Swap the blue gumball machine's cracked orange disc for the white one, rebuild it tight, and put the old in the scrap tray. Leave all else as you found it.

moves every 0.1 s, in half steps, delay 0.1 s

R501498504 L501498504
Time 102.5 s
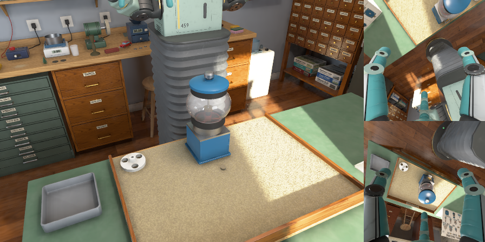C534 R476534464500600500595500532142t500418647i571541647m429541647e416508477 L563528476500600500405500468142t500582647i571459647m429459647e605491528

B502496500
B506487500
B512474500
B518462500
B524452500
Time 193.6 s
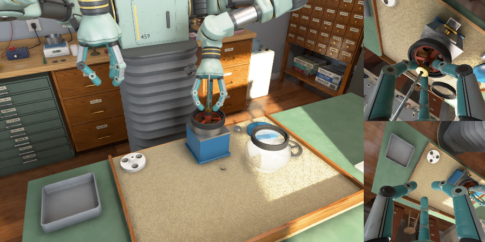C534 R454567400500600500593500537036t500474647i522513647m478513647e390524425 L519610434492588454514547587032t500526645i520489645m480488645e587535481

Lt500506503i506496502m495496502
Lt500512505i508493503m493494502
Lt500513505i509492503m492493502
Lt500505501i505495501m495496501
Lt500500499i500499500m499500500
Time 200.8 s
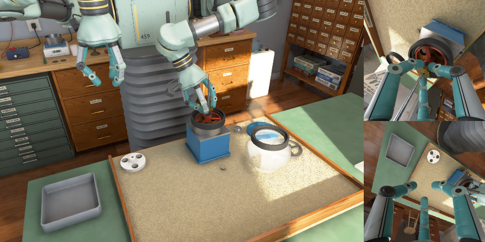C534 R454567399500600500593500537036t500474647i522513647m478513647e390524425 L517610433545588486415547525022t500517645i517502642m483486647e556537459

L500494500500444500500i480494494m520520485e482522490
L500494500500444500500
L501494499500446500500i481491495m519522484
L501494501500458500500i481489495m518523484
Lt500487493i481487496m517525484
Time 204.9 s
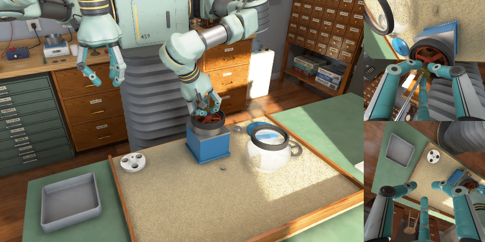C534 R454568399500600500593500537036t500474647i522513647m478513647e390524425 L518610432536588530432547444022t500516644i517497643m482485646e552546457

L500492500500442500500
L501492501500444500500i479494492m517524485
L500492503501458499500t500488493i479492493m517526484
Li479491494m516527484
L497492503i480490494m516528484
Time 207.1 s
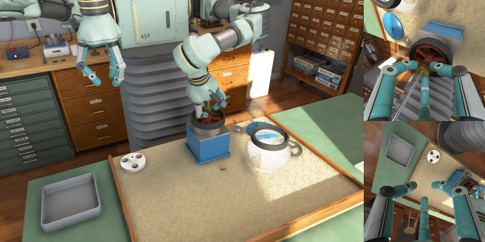C534 R454567400500600500593500537036t500474647i522513647m478513647e390524425 L518610431522588542460547422030t500520646i522488646m479489647e554549457

L504498504500496500500t500498497i491505497m507504495
Lt500493494i485509493m513508491
L504498501499492501500t500491495m514508491
L506498500499464501500t500490495i486508493m516508491
L507496499500432500500t500489495i486507493
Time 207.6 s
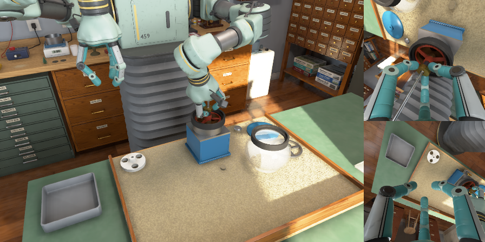C534 R454567400500600500593500537036t500474647i522513647m478513647e390524425 L518610432521588542461547421024t500518645i519490646m482491646e554550458

L510496499500404500500m516508492
L511496500500392500500t500490496
L513496502500386500500t500492496i487507494m514507493
L513496504500384500500t500491496i485508493m516509492
L513496504500384500500
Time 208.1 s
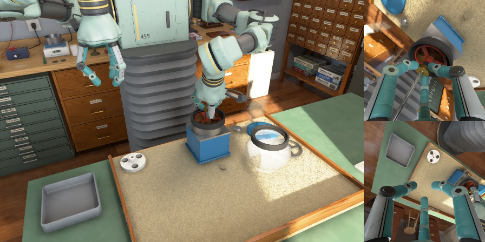C534 R454567399500600500593500537036t500474647i522513647m478513647e390524425 L518610431495588547509547412024t500517645i520489646m482491646e562558462

L513496507500386500500m515509492
L511496509501386501500t500495498i490505496m510506495
L510496510501386501500t500493497i488506495m511507494
L508496511501384501500t500494497i490505495m510506495
L507496513500384500500
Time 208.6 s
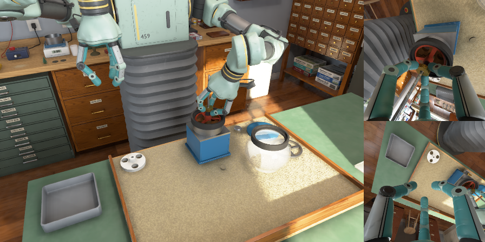C534 R454567400500600500593500537036t500474647i522513647m478513647e390524425 L519610431464588530567547442024t500517645i520490646m482491646e574576473

L505496511500384500500e524584568
L504496513501384501500e520574564
L501496513501384501500e517558558
L498496513501384501500e520542553
L497496511501386501500e522524543
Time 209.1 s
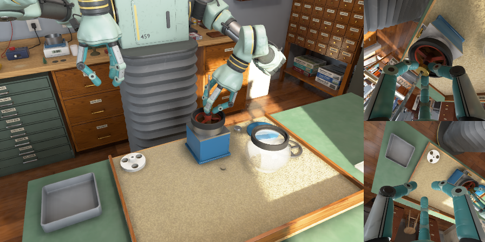C534 R454567400500600500593500537036t500474647i522513647m478513647e390524425 L520610432454588497588547505024t500517645i520490645m482491646e580592486

L496496513500392503500e512518530
L496496510500420503500
L496496507500452503500i489504496m509506496
L499496504
hold
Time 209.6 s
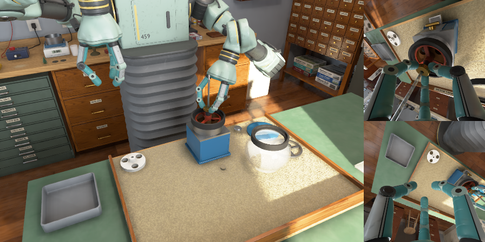C534 R454567400500600500593500537036t500474647i522513647m478513647e390524425 L520610433464588470568547556024t500518645i520490645m482492646e582597492

hold
hold
Lt500495498i492503497m507504497
L499496501500508500500t500498499i497501499m502501499
L500496500500536500500t500501500i501500500m499500500
L503496497500570500500t500502500i502499500m498499500
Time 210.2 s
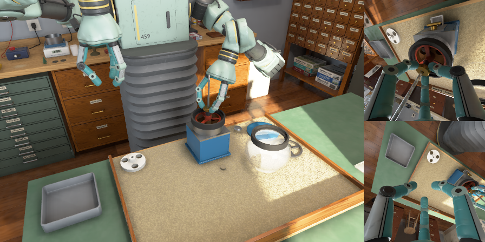C534 R454567400500600500593500537036t500474647i522513647m478513647e390524425 L520610433464588469566547558025t500518645i520490646m482492646e582597492

L506496494500596500500t500503500i503498500m498498500
L504498493500610500500t500503500i503498500m498498500
L503496492499614501500i502499500m498498500
L500496492499616501500i499501500
L499496490499616501500t500503500i499500500m498498500
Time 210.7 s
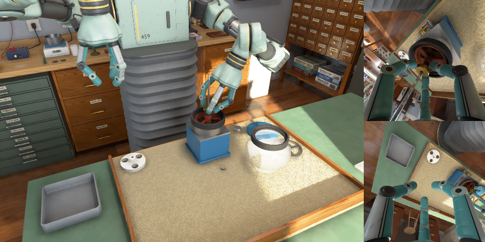C534 R454567400500600500593500537036t500474647i522513647m478513647e390524425 L520610433454588494588547513033t500522645i524488646m478490646e584588488

L497496491499616501500t500504500m499498500
L496496493499616501500t500504501i500499501m499498500
L494496494500616500500m500498500e441406418
L494496494500616500500i501499501e431408422
L492496494499616499500
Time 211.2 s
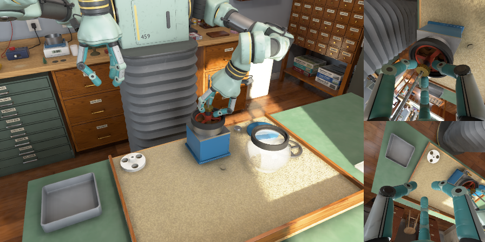C534 R454567400500600500593500537036t500474647i522513647m478513647e390524425 L519610432462588528571547448037t500527646i523487646m477487646e578571474

L493496496499616501500
L490496498499616501500
L492496500499616501500
L489496503500616500500
L490496504499616499500
